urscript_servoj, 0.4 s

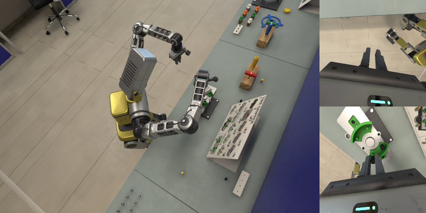R joints 118 18 -97 81 -64 96 44, 455 -53 176, 0 0 -100, 32 -95 0, 14. L joints -34 129 58 108 -55 94 -12, 376 241 198, -1 0 -100, -86 -50 0, 16. Torso joints 302. Base. Camera 210 -689 1316, -2 48 -88, 97 -19 -13
servoj([2.0514, 0.3227, -1.6936, 1.4175, -1.1250, 1.6786, 0.7669]) # right
rq_move(223) # right
servoj([-0.6009, 2.2545, 1.0040, 1.8764, -0.9637, 1.6447, -0.2036]) # left
rq_move(218) # left
set_torso([0.302])
set_base([0.000, 0.000, 0.0000])

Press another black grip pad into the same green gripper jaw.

servoj([2.0427, 0.3247, -1.6983, 1.4312, -1.1321, 1.6613, 0.7780]) # right
rq_move(255) # right
servoj([-0.6016, 2.2536, 1.0037, 1.8770, -0.9639, 1.6441, -0.2034]) # left
set_base([0.000, 0.000, 0.0002])
